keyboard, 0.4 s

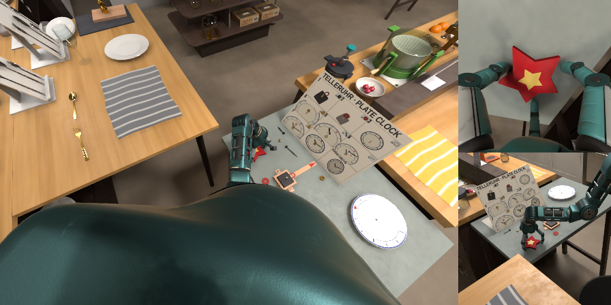R 117 758 420, 0 100 0, -95 0 -30, 100, tips 0 -58 153, 50 29 153, -51 29 153. Base. Camera 777, 0 88 47, 100 0 0

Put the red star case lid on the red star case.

> f3 x10 thumb 0 4 0 index -5 -3 0 middle 5 -3 0
